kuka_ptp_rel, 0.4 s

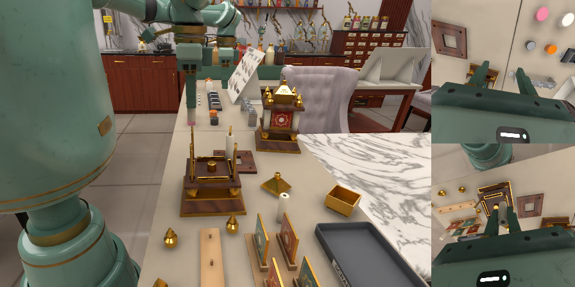R joints 91 -2 -96 101 -125 102 -108, 309 85 234, 0 0 -100, 0 100 0, 18. L joints 65 72 -69 101 113 -104 57, 418 419 201, 0 0 -100, 7 100 0, 59. Torso joints 453. Base. Camera 325 -437 386, 7 89 -44, 100 -7 2

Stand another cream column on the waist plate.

R: PTP_REL {A1 -1.01, A2 -1.42, A3 -0.92, A4 -1.46, A5 -0.60, A6 -0.90, A7 0.51}
R: GRIP(12.8)
L: PTP_REL {A1 -0.07, A2 0.10, A3 0.03, A4 -0.03, A5 -0.01, A6 0.12, A7 -0.18}
